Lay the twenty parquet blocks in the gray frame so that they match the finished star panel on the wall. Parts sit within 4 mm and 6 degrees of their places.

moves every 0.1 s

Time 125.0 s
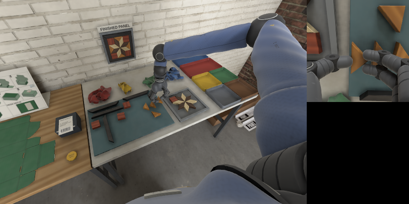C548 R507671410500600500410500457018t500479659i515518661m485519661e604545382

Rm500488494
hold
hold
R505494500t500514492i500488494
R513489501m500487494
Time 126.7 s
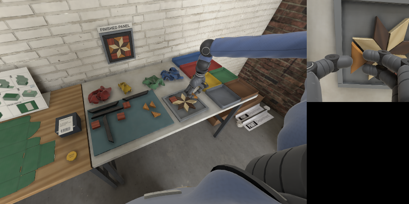C548 R572670420499600500411499454018t500479659i515518660m485519661e648545354

R502506499
R500502498
hold
hold
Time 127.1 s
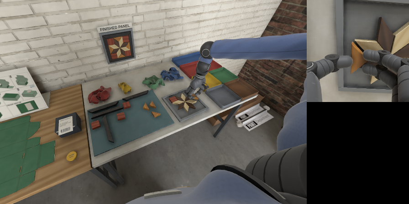C548 R573672420500600500411500454018t500479659i515518660m485519661e648546354

hold
hold
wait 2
R499498500
hold
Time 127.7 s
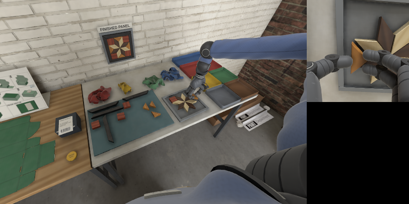C548 R573672421500600500411500454018t500479659i515518660m485519661e648546354

R499498499
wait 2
R500503498
R499508498
R499509498
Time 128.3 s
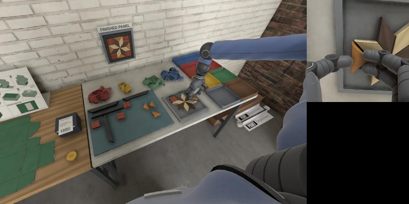C548 R573674420500600500411500454018t500479659i515518660m485519661e648547355

R499507499
R499504498501500500500
R498501497
R498499497
